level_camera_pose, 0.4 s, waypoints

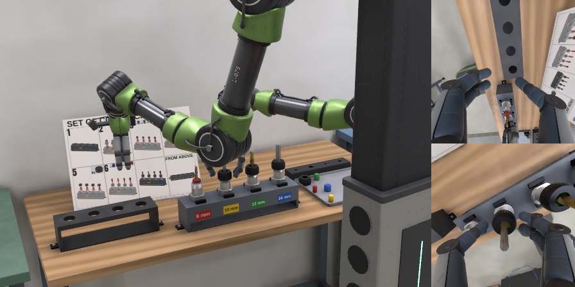R 1 716 1696, -1 100 0, 100 1 -1, 52, tips 0 -34 145, 12 34 146, -12 35 146. L -278 633 1601, 1 100 0, -14 0 99, 41, tips 0 29 145, 12 -28 147, -12 -29 147. Base. Camera 1690, -1 35 94, 100 3 0
R500679674499600500600501499052t500500500i500500500m500500500 L431658650501600500486500599041t500500500i500500500m500500500 B500500500

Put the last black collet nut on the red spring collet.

R500674674500600500600500500053t500499500m500501500 L431658650501600500486501599041m500499500
